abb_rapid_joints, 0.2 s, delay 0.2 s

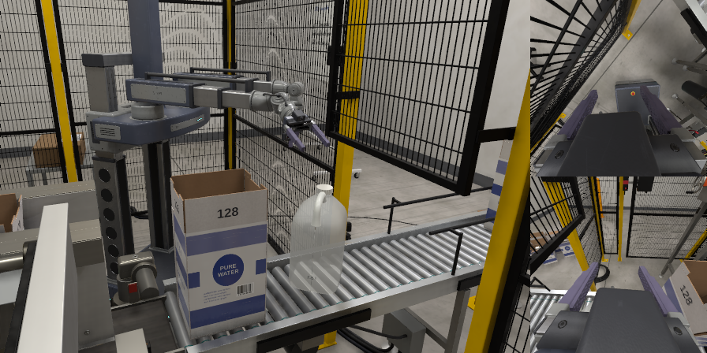R joints 6 100 100 -55 -43 67, 808 -377 1118, 67 -63 -39, -70 -71 -7, 75. L joints 0 61 69 0 -90 0, 581 170 974, 0 0 -100, 0 -100 0, 80. Torso joints 722. Camera 1085 -1537 1429, -33 88 -33, 93 36 2
T_ROB_R: MoveAbsJ [5.5,99.7,99.7,-55.1,-42.9,67.3], vmax, fine, tool0;
T_ROB_R: g_MoveTo 75.4;
T_ROB_L: MoveAbsJ [0.0,61.4,69.1,-0.1,-90.0,0.0], vmax, fine, tool0;
T_ROB_L: g_MoveTo 80.0;
Set_torso [722.5];

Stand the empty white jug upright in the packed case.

T_ROB_R: MoveAbsJ [-0.6,135.0,135.0,-65.5,-59.4,76.9], vmax, fine, tool0;
T_ROB_R: g_MoveTo 80.0;
